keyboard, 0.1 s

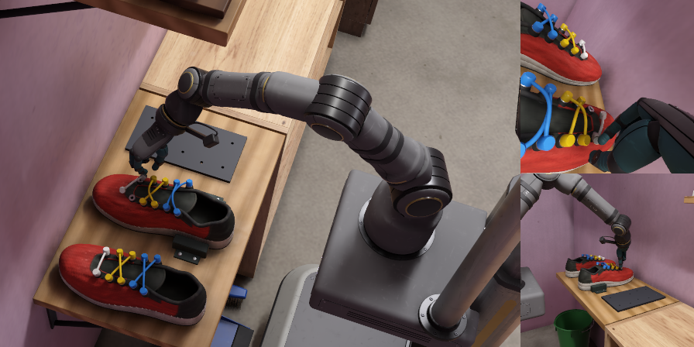R -61 1421 913, 0 100 1, -88 1 -47, 4, tips 13 25 104, 14 48 104, 5 37 62. Base. Camera 1515, 9 84 54, 99 -11 0

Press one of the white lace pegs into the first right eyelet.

> s1 z6 index 0 1 0
